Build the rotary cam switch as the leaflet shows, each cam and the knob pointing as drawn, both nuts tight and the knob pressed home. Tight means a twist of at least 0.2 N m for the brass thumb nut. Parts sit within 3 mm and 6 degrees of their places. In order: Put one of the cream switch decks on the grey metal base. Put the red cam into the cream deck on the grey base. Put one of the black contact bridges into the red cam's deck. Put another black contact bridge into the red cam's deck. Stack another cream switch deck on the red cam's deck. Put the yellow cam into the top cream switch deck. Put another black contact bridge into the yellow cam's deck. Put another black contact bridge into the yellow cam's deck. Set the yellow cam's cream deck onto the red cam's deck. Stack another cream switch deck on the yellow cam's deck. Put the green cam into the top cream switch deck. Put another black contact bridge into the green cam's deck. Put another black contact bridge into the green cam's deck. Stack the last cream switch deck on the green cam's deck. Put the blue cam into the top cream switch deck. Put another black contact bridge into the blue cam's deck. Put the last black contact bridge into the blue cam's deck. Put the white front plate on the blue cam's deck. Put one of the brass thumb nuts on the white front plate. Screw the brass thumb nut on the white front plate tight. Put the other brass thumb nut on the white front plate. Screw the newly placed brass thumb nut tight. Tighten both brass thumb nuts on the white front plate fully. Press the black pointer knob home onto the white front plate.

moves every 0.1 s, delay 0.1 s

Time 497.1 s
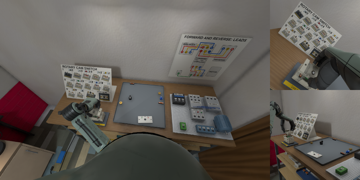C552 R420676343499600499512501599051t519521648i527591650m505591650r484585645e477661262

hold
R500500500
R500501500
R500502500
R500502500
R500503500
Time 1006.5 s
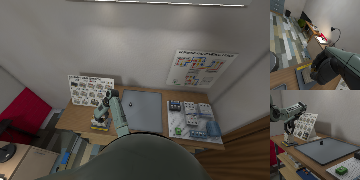C552 R432709340501600499413500451009t519542647i530570649m508570649r486552567e485657279

hold
hold
hold
hold
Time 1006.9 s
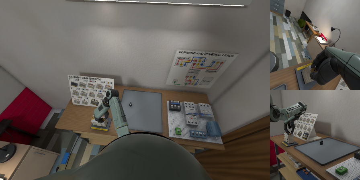C552 R432709340501600499413500451009t519542647i530570649m508570649r486552567e485657279

hold
hold
hold
hold
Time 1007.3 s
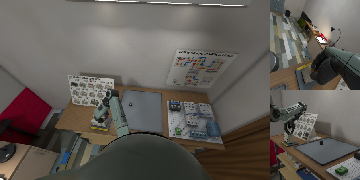C552 R432709340501600499413500451009t519542647i530570649m508570649r486552567e485657279

hold
hold
hold
Rt503514496i499495499m499491496
hold
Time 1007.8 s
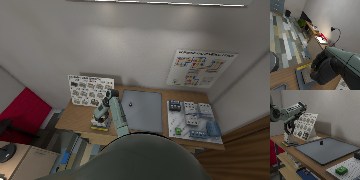C552 R432709340501600499413500451009t519542647i530570649m508570649r486552567e485657279

hold
hold
hold
hold
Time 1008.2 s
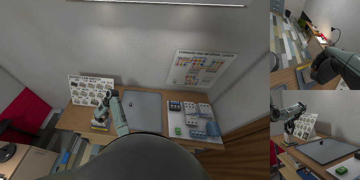C552 R432709340501600499413500451009t519542648i530570649m508570649r486552567e485657279

hold
hold
hold
hold
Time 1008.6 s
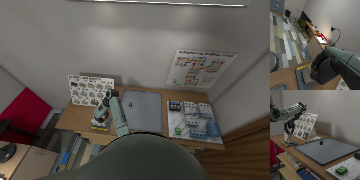C552 R432709340501600499413500451009t520542648i530570649m508570649r486552567e485657279

hold
hold
hold
hold
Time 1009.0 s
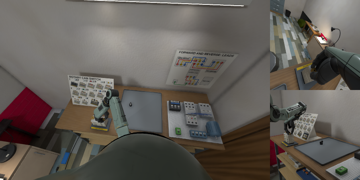C552 R432709340501600499413500451009t520542648i530570649m508570649r486552567e485657279

hold
hold
hold
hold
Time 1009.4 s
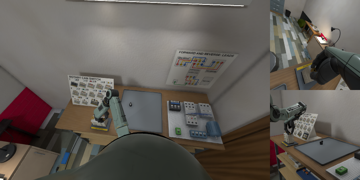C552 R432709340501600499413500451009t520542648i530570649m508570649r486552567e485657279

hold
hold
hold
hold
